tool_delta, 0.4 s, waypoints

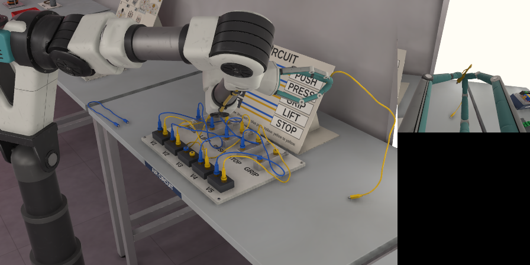R 290 564 1257, 95 23 20, 18 13 -98, 5, tips 0 -12 198, 5 6 197, -3 6 196. Base. Camera 902, -3 48 88, 100 7 0

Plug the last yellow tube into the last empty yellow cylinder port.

R395399470541507480507t500520493i481485490m517488491 B500500500
